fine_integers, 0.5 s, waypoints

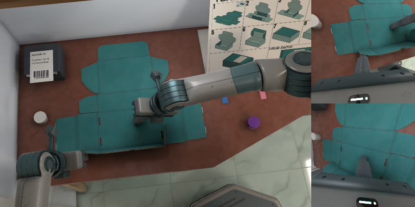R 602 225 16, 18 39 -90, -27 -86 -43, 0. L 563 429 34, 13 -33 -94, -38 -89 26, 0. Base. Camera 299 308 1072, 29 -15 -94, -44 -90 0
60237,22506,1587,-26724,4325,-1680,0,56322,42897,3382,27779,-5185,2713,0,0,0,0

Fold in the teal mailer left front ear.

60268,22522,574,-26775,4344,-1685,0,59279,36739,4551,27807,-5179,2735,0,-2,-3,2
